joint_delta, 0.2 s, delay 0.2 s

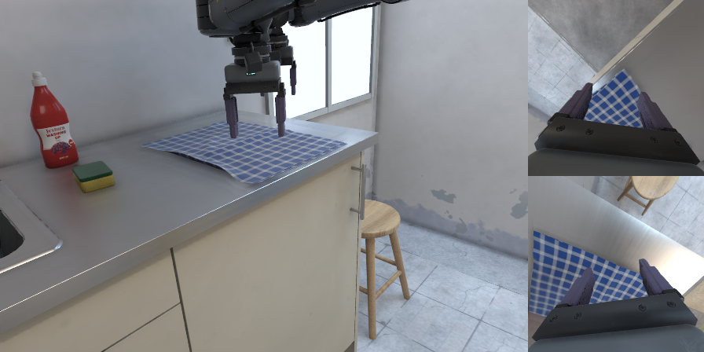R joints 14 4 -2 74 -60 -85 -64, 472 -201 1017, 0 0 -100, -82 -57 0, 79. L joints -21 10 -15 111 -61 -85 23, 232 141 1017, 0 0 -100, 82 58 0, 80. Torso joints 754. Base. Camera -252 632 1203, 64 -66 -38, -74 -67 -7

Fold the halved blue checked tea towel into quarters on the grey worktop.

R490501476502546510539504 L557472519441469494438504 B500500500
